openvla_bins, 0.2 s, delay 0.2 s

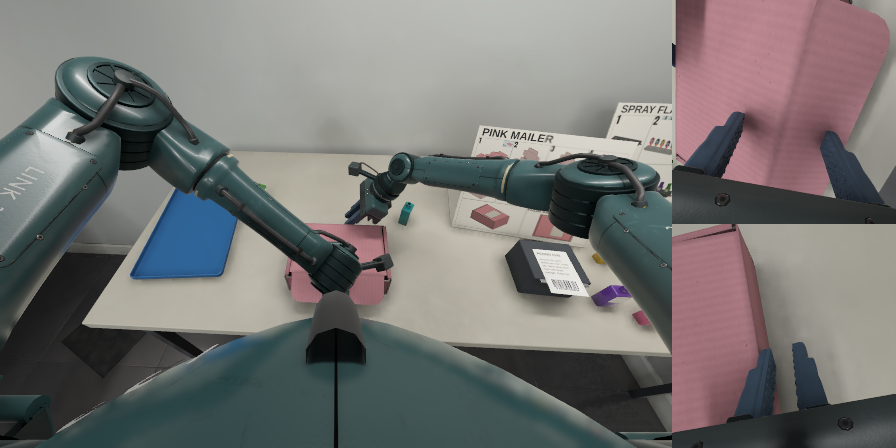R 37 -13 693, -55 50 67, 4 -78 62, 17. L 3 112 572, 2 22 98, -3 98 -22, 71. Base. Head 0 50. Camera 596, 0 -64 -77

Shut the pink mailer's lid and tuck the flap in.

128 128 128 128 128 128 43 127 117 125 114 127 129 162 128 128 128 128 128
